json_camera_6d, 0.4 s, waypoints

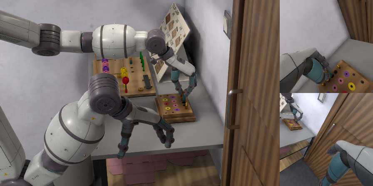R 11 158 1371, 3 87 49, 90 -23 36, 119, tips 21 -13 152, 30 130 154, 6 130 155. L 186 -9 1980, 4 84 55, -99 -4 15, 1, tips 21 -47 153, 34 -70 155, 9 -68 154. Base. Camera 1068, -3 -87 -49
{"right": {"position": [0.011, 0.158, 1.371], "rotation": [-0.425, -0.432, 0.796, 0.905, -0.234, 0.356], "gripper": 0.119, "thumb": [0.021, -0.013, 0.152], "index": [0.030, 0.130, 0.154], "middle": [0.006, 0.130, 0.155]}, "left": {"position": [0.186, -0.009, 1.980], "rotation": [-0.149, 0.548, -0.823, -0.988, -0.045, 0.149], "gripper": 0.001, "thumb": [0.021, -0.047, 0.153], "index": [0.034, -0.070, 0.155], "middle": [0.009, -0.068, 0.154]}, "base": [0.000, 0.000, 0.000]}

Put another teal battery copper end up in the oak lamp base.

{"right": {"position": [0.011, 0.158, 1.371], "rotation": [-0.425, -0.432, 0.796, 0.905, -0.234, 0.356], "gripper": 0.119, "thumb": [0.021, -0.013, 0.152], "index": [0.030, 0.130, 0.154], "middle": [0.006, 0.130, 0.155]}, "left": {"position": [0.184, -0.004, 1.984], "rotation": [-0.145, 0.558, -0.817, -0.986, -0.008, 0.169], "gripper": 0.000, "thumb": [0.021, -0.055, 0.150], "index": [0.032, -0.064, 0.152], "middle": [0.009, -0.063, 0.152]}, "base": [0.000, 0.000, 0.000]}
